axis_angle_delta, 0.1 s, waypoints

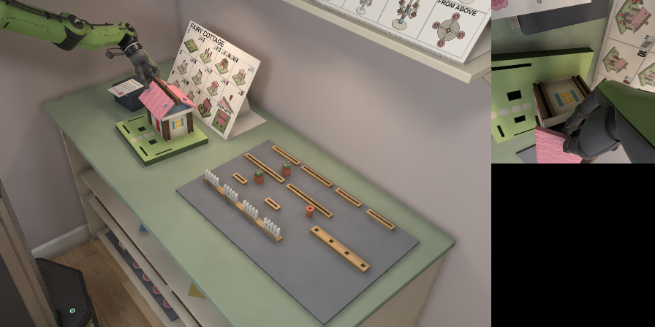R 175 -645 977, -96 19 -19, 1 -69 -73, 1, tips 14 39 125, 24 54 126, 6 56 125, -10 43 56. Base. Camera -1294 -316 1859, 69 -33 -64, -43 -90 1

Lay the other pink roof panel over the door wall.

position: 0.0 0.0 0.0; rotation: 0.16 0.48 -0.86 0.5; gripper: 0.0; thumb: 0.0 -0.1 0.0; index: 0.0 0.1 0.0; middle: 0.0 0.1 0.0; ring: 0.0 0.0 0.0
base: 0.0 0.0 0.0
